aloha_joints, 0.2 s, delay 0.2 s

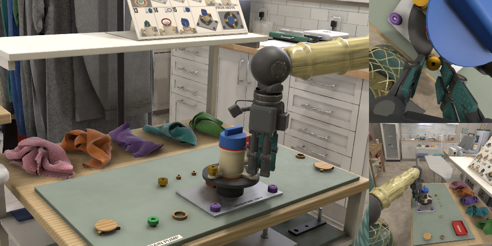R joints 146 57 52 127 -61 -83 42, 537 -246 109, 0 0 -100, 29 -96 0, 31. Torso joints 406. Camera -42 660 533, 64 -71 -30, -73 -68 3
[2.545, 0.988, 0.914, 2.223, -1.064, -1.456, 0.736, 0.28, 0.406]

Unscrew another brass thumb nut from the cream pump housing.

[2.628, 0.908, 0.808, 2.219, -1.013, -1.374, 1.529, 0.28, 0.405]
